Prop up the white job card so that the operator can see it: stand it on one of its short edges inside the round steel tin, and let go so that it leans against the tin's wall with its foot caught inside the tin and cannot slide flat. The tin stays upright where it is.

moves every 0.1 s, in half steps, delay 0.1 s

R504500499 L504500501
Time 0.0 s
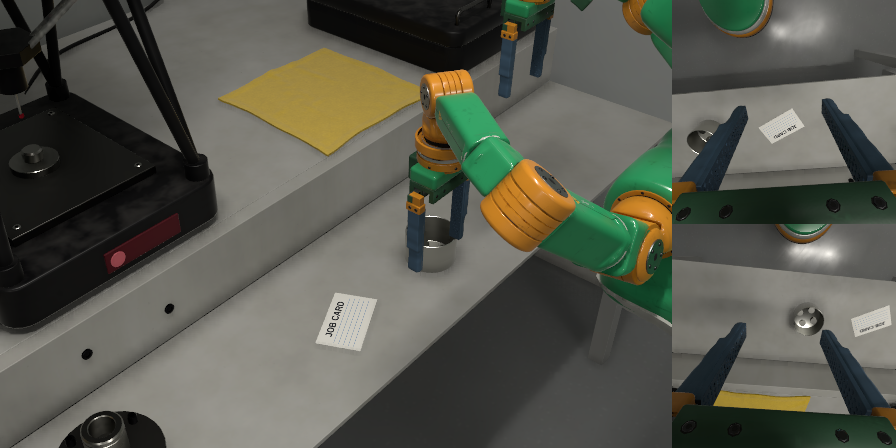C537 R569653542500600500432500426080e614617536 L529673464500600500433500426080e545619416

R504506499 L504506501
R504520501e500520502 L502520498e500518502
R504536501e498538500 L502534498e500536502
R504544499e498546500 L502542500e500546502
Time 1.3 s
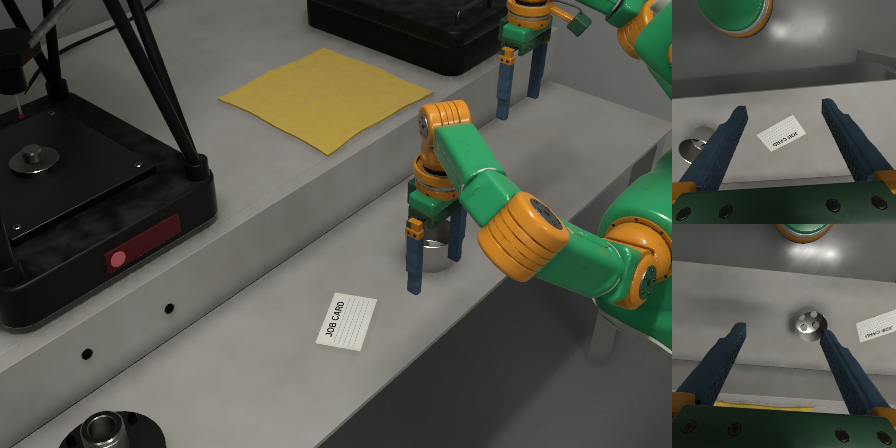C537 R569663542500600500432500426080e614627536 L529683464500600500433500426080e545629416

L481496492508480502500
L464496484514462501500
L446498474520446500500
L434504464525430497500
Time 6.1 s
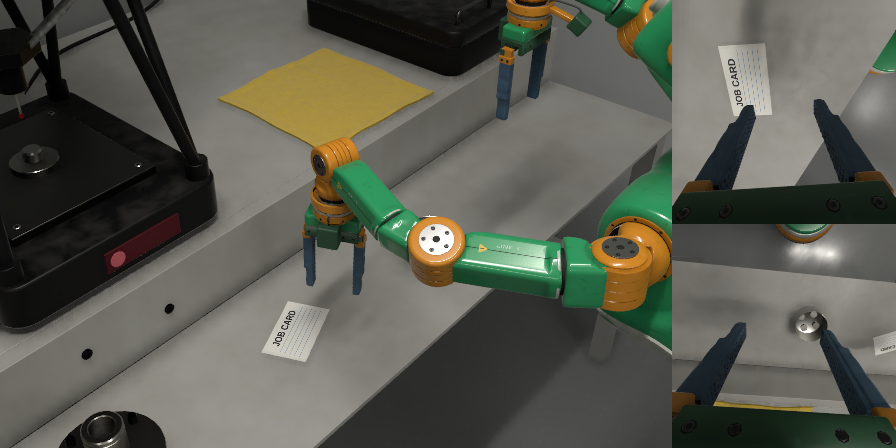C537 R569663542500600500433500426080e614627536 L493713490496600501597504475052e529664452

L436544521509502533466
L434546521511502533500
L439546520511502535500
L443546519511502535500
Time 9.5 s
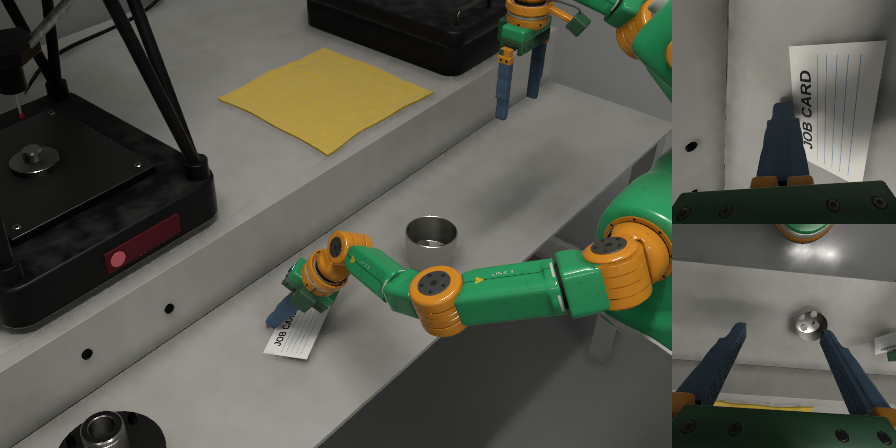C537 R569663542500600500432500426080e614627536 L467739498445582517578558476000e531681448

L555502483493500476500
L555504481491500474500
L555504483491500476500
L553504482491500476500
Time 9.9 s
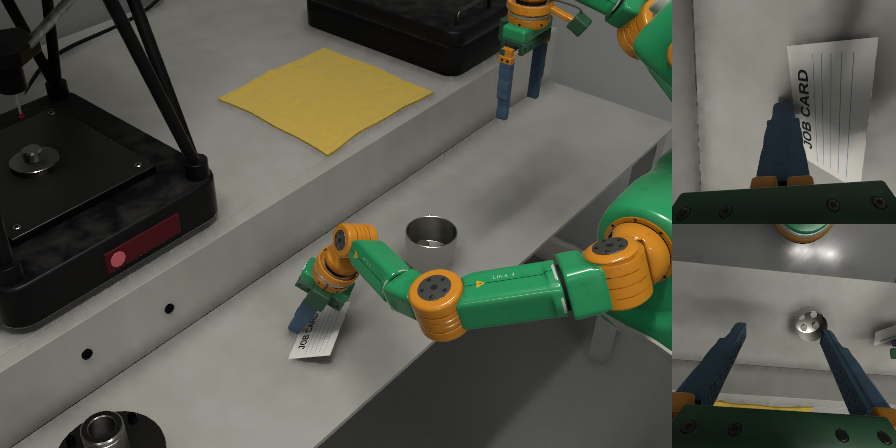C537 R569663542500600500433500426080e614627535 L476740495457589514585545474000e530680444

L550502484492500478500
L542502486494500482500
L531500490497500487500
L519492490497500487500
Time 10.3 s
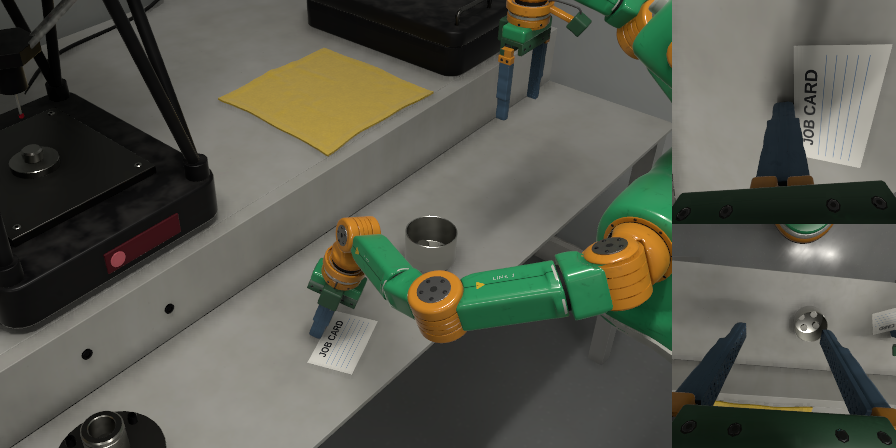C537 R569663542500600500433500426080e614627535 L486740492471595509591530472000e530679443

L515482489495500485500
L523478478492500480500
L534480466491500474540
L539490459490500471540
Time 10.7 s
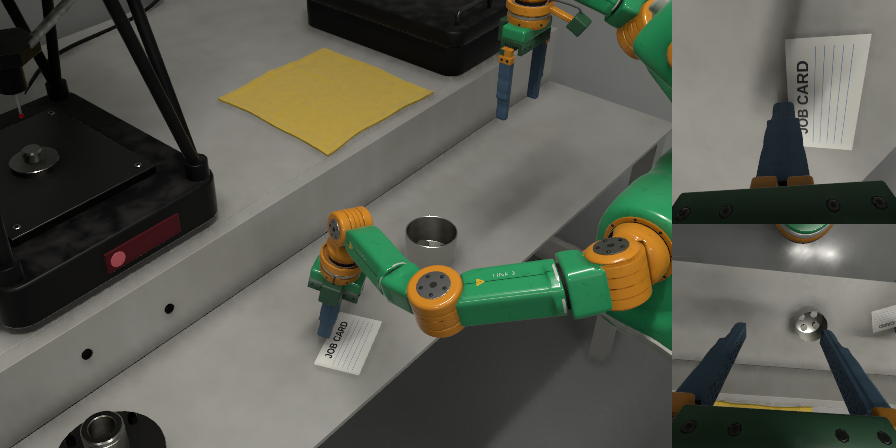C537 R569663542500600500432500426080e614627535 L490737489484599505594517471002e529677443

L539500459489500473540
L529508471494500482540
L515512485498500491527
L508508493
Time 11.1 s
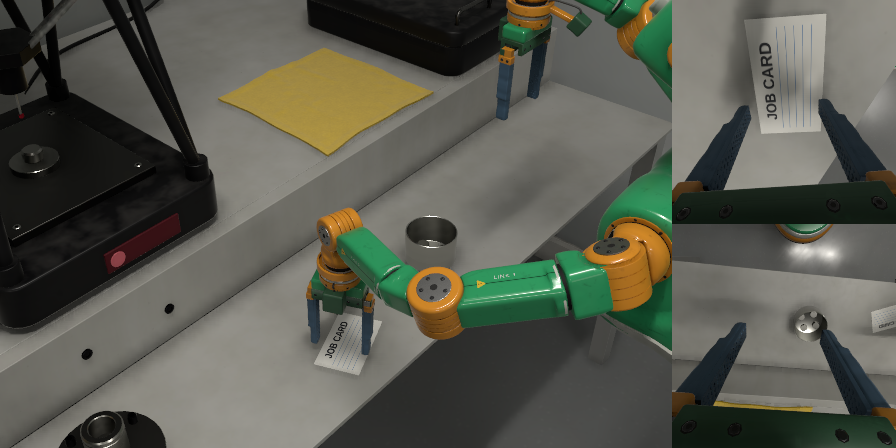C537 R569663542500600500432500426080e614627535 L496737482499600501596501471079e529676442

hold
hold
hold
L504502499498502502500
L507506497498504502500
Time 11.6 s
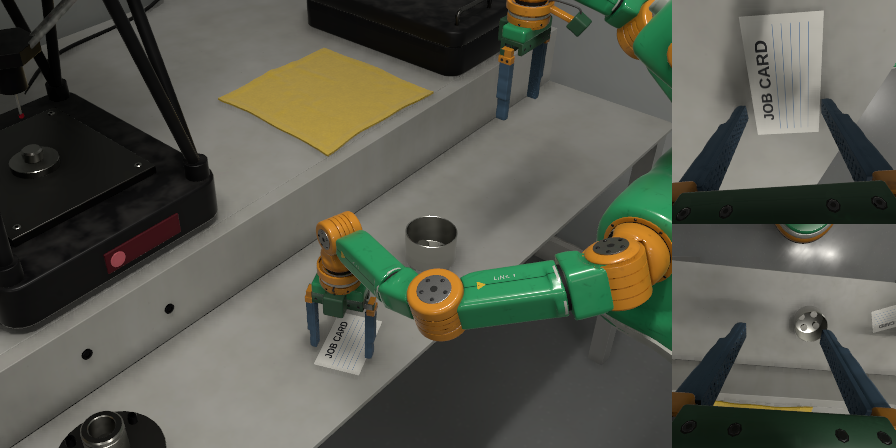C537 R569663542500600500432500426080e614627535 L496738482500600501596500470080e529677442

L507510497500504500500
L504512499500504500500
L504510499
L504506499
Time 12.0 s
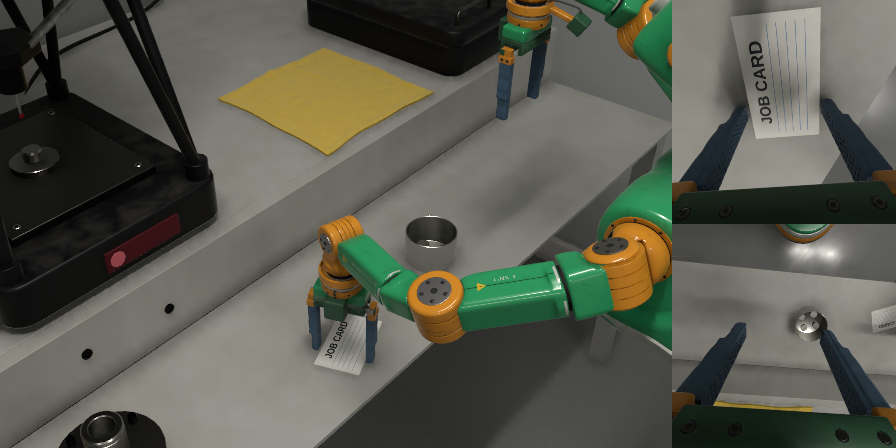C537 R569663542500600500432500426080e614627535 L497740481500600500595500468080e529678442

hold
hold
L502502500500500500496
hold
L502502500500500500496
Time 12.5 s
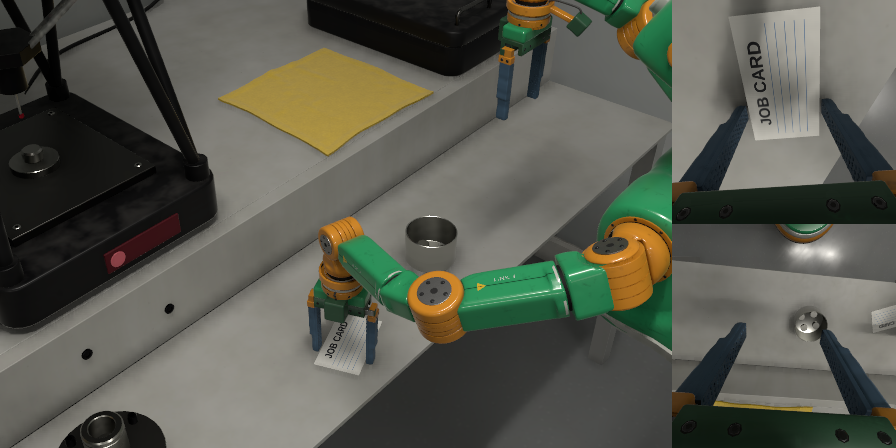C537 R569663542500600500432500426080e614627535 L497741481500600499595500468076e529678442

hold
L502490498500502502500
L502472498500508502500
L504446499500518500500e493472496
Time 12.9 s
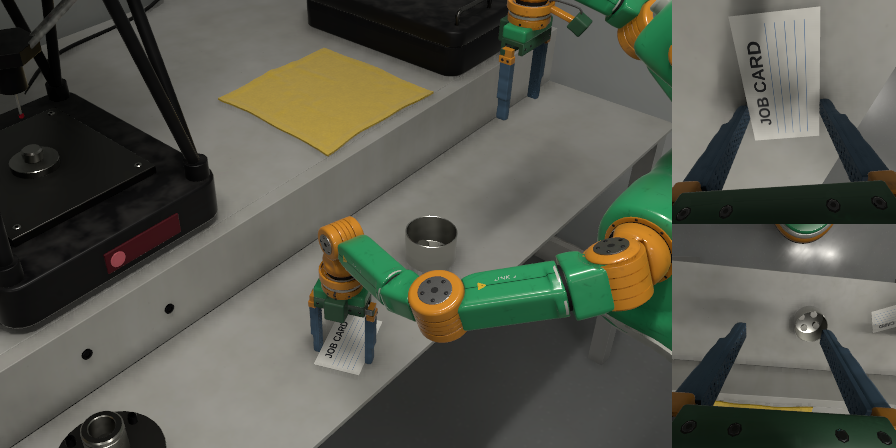C537 R569663542500600500432500426080e614627535 L497740481500600499594500467075e529678442

L504420499498528500500
L504412499495534503500
L502416498491538504500
L502430498488536508500
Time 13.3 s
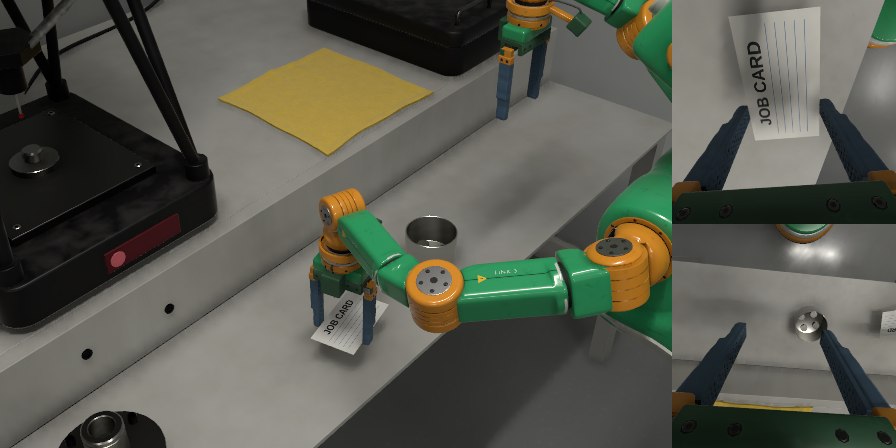C537 R569663542500600500432500426080e614627535 L497726481498600499587501451075e528671441

L502440500483534511500
L503448505480532516500
L505454507482530519500e499472522
L508460512482530519500e505466517
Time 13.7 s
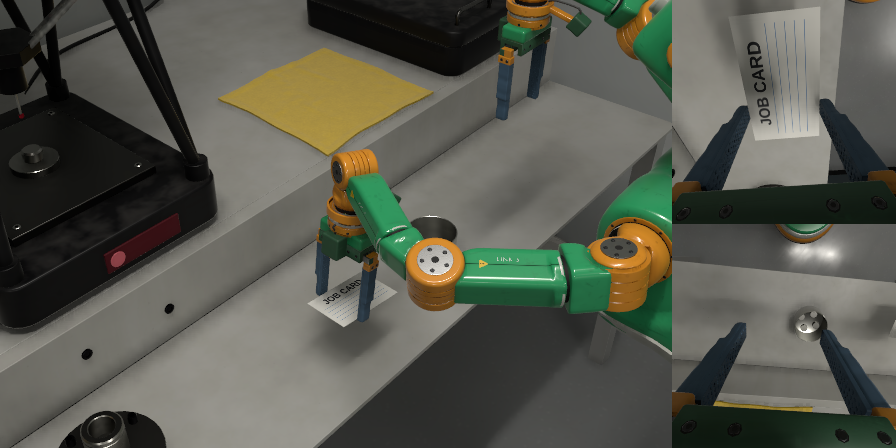C537 R569663542500600500432500426080e614627535 L497713482489599489572500431075e527665444

L511464517483530521500e505460517
Re496502499 L512468521485530521500e505462517
L513470523485528521500e506468518
L517474528487528522500e509464526
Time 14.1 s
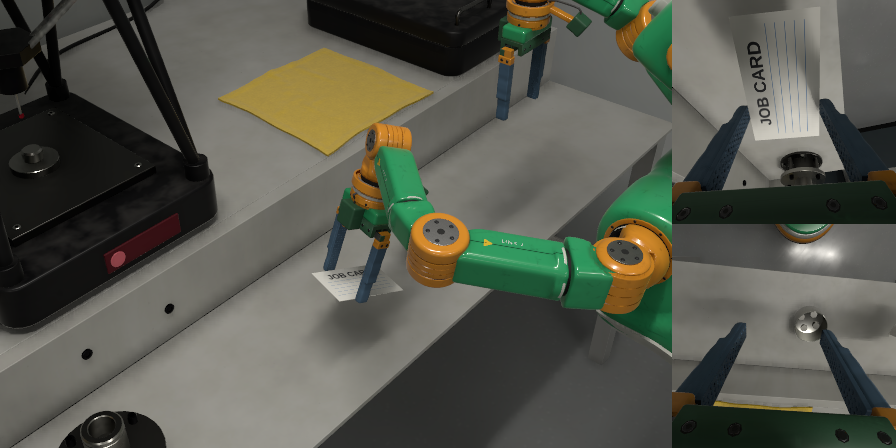C537 R569663542501600500433500426080e614628535 L498705485471594482555501416075e528658447

L520480533489530522500e511466527
L521484537489530522500
L524486542491530523500e513480533
L527490547493528525500e515482534
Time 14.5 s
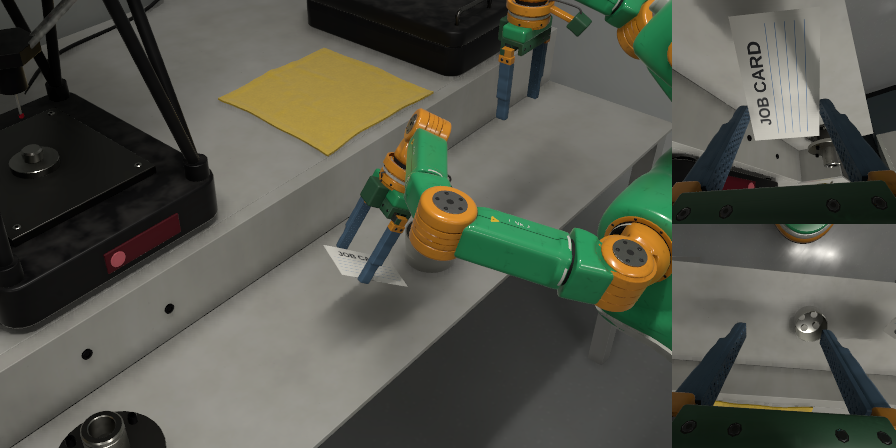C537 R569663542500600500432500426080e614627536 L501700492451585481536500407075e530651452

L528492551495528525500e516488538
L532496554497530524500
L534500560497530524500
L537502565499530526500
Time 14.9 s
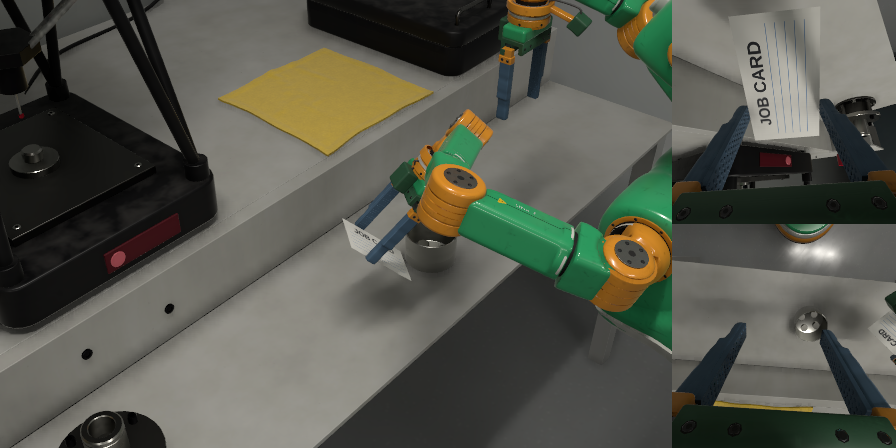C537 R569663542500600500432500426080e614627535 L506699503433574489516500401075e533648460

L541502568501530527500
L544504573502530527500
L546504575503530525500
L549504580505530526500e544512552
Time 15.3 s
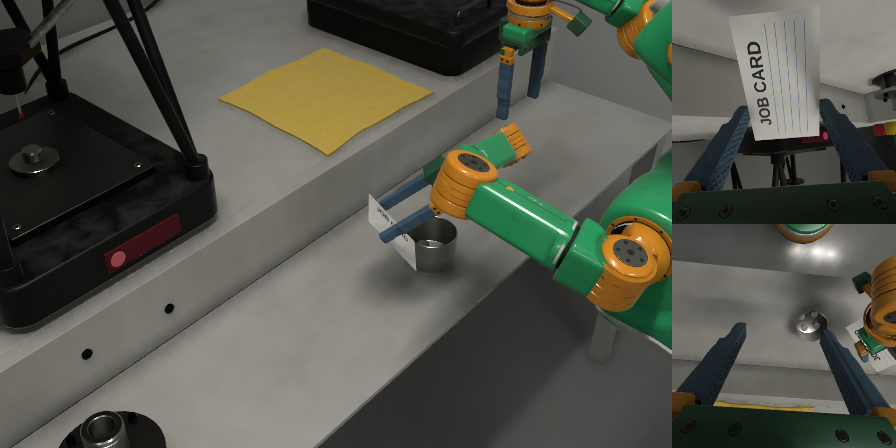C537 R569663542500600500432500426080e614627535 L514699517419559504495500400075e539651471

L552504584507532526500e549516551
L552502584507530524500e551520548
L552502582508528522500
L543502568506524518500
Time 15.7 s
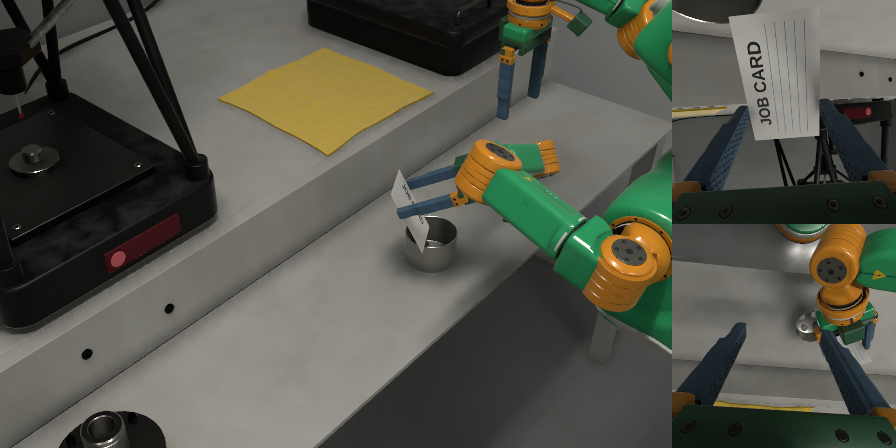C537 R569663542500600500432500426080e614627535 L523700532413544521477500403075e550654483

L531502547506518511500
L515500524503510505500
L505500507
hold
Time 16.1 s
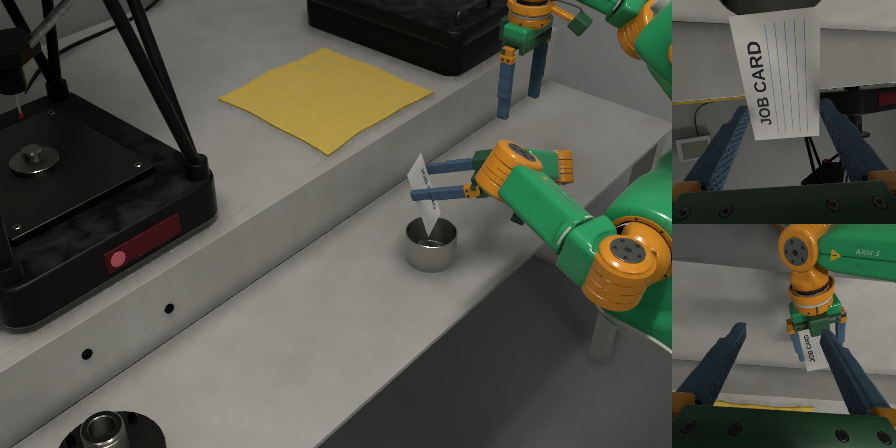C537 R570663542500600500432500426080e614627535 L531700546412533535463500407075e557658488

L500500498
hold
hold
L497508495
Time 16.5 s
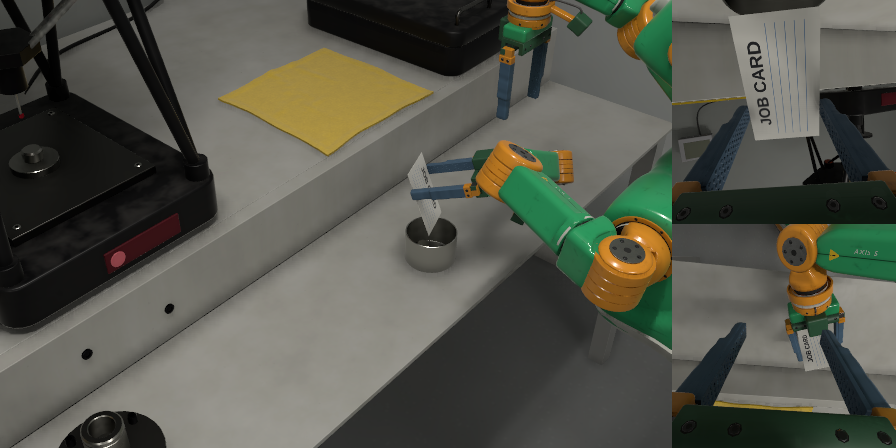C537 R569663542500600500432500426080e614627535 L531700546413533535462500407075e557658488

L493516492
L495522493
L499526496
L500534498
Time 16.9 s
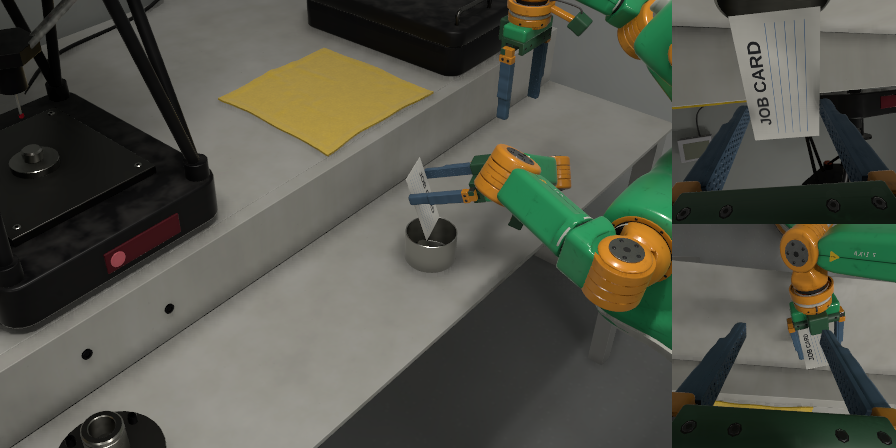C537 R569663542500600500432500426080e614627535 L530703546412533535463500407075e556660488

L502540498
L500542498e497544495
L500540498e499546496
L501534496e501538496
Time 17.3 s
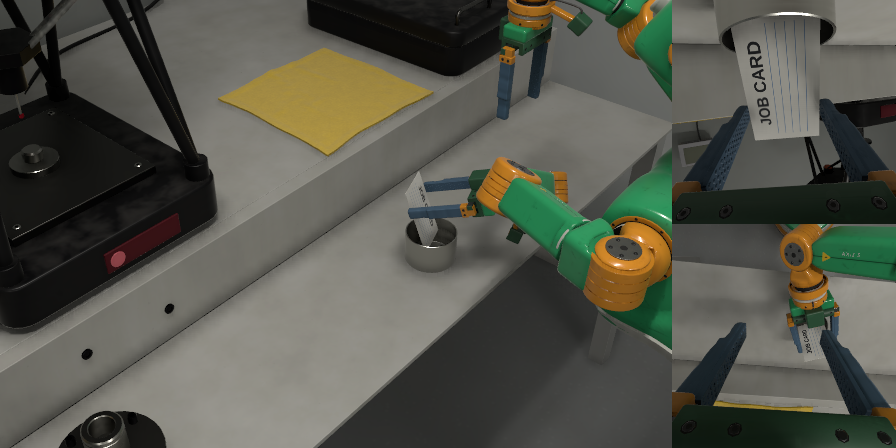C537 R570663542500600500432500426080e614627535 L530710546412532535463500407075e557667488

L503526496e499528494
L501518496e502518498
L500512498
hold
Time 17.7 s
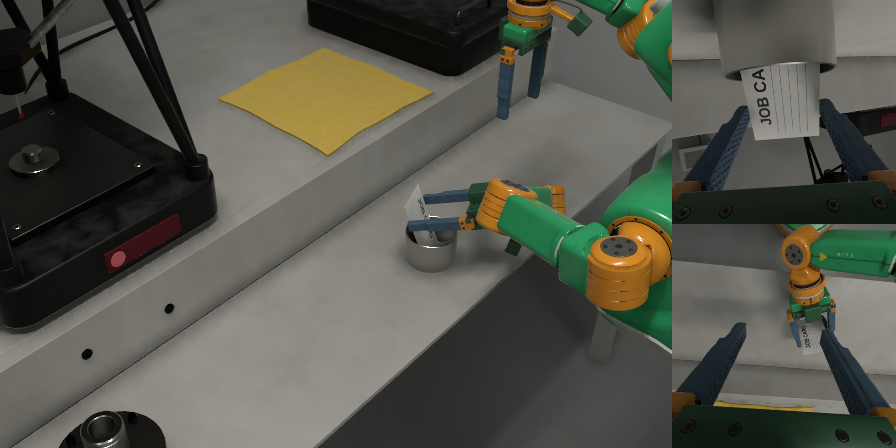C537 R569663542500600500433500426080e614627535 L530717545412533535463500407075e557673487

hold
hold
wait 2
L499500496
L497500495
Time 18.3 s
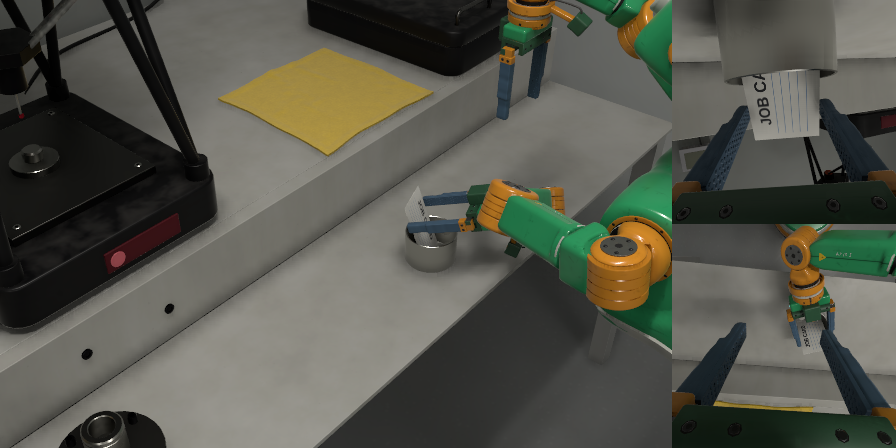C537 R569663542500600500432500426080e614627536 L530718546412533535463500407075e558673487

hold
hold
hold
L501498496502500500514
hold
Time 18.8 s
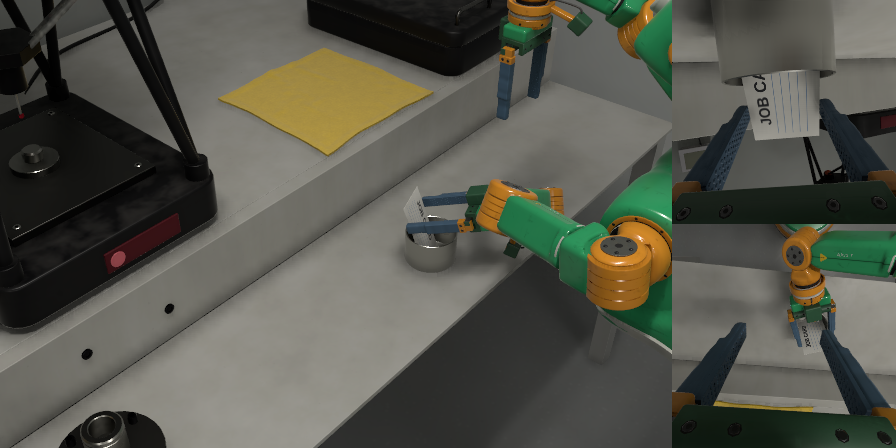C537 R570663542500600500432500426080e614627536 L529718545412533535463500407075e557673487

hold
L500500498
L505498497
L511494494
L523484488
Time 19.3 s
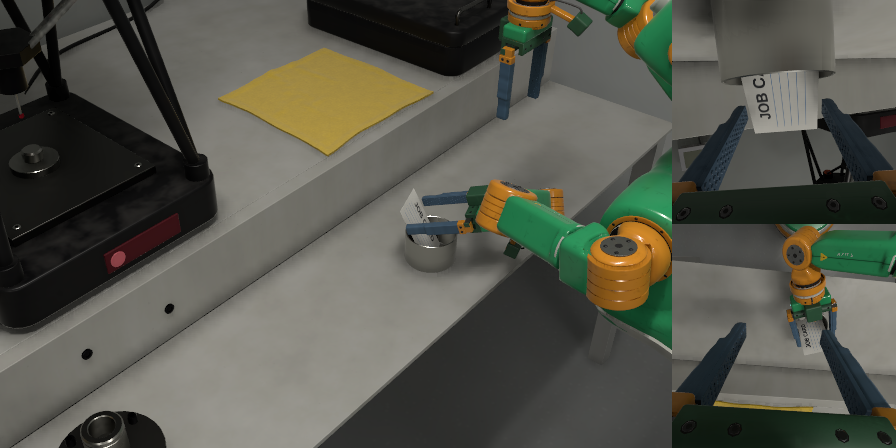C537 R569663542500600500432500426080e614627536 L530718545412533536463500407080e557673487

L534470483
L541452480500500500500
L541434480
L536426483
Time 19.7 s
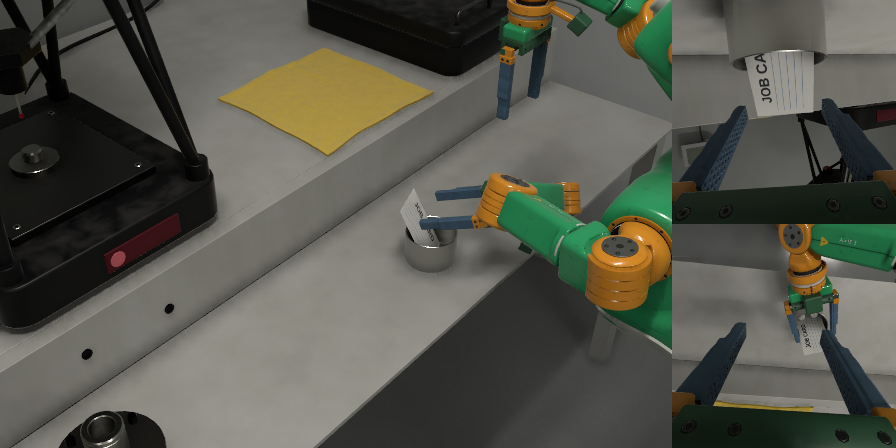C537 R569663542500600500432500426080e614627536 L536712542413533536462501407080e557670488

L530430486
L521442488e507462504
L514458493e509466504
L507476495e506476501
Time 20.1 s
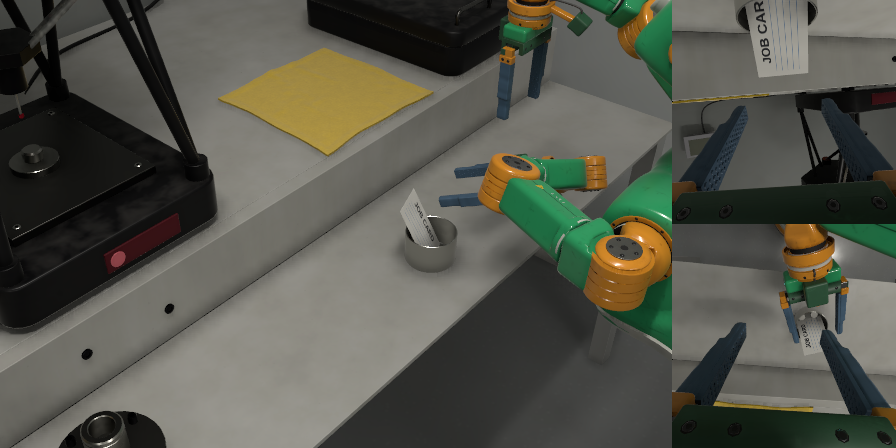C537 R570663542500600500433500426080e614627536 L543698540413534536462500407080e557662488

L503490496
hold
hold
hold
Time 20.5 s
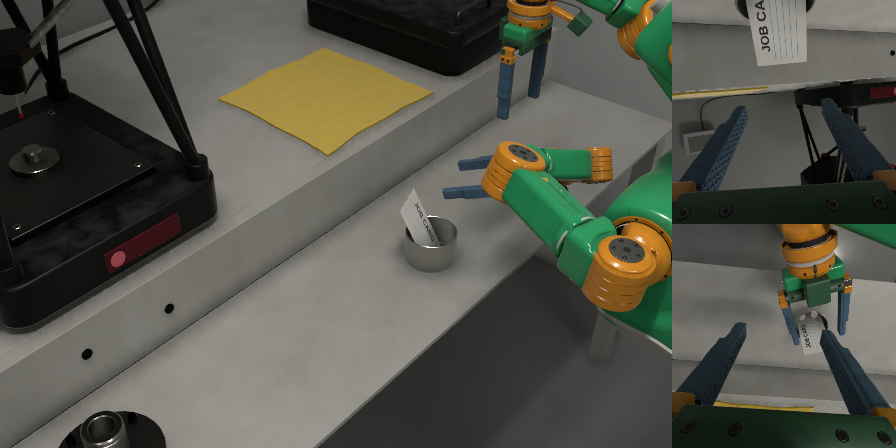C537 R570663542500600500433500426080e614628535 L544695540413533536462500407080e558659489

hold
hold
hold
hold
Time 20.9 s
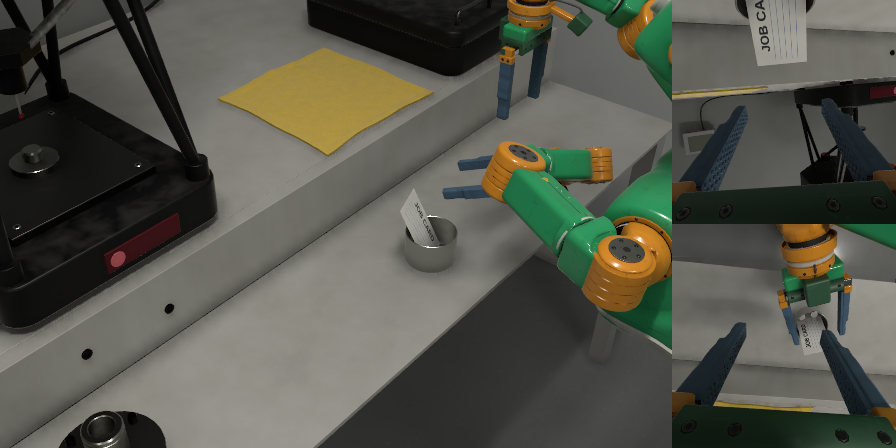C537 R570663542500600500433500426080e614627535 L544695539413533536463500407080e558659489

hold
hold
hold
hold
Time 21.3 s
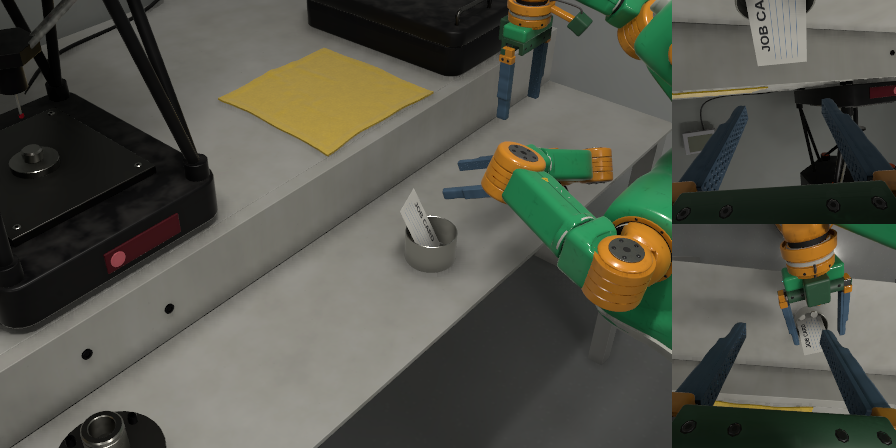C537 R570663542500600500432500426080e614627535 L544695540413533536462500407080e558659489

done
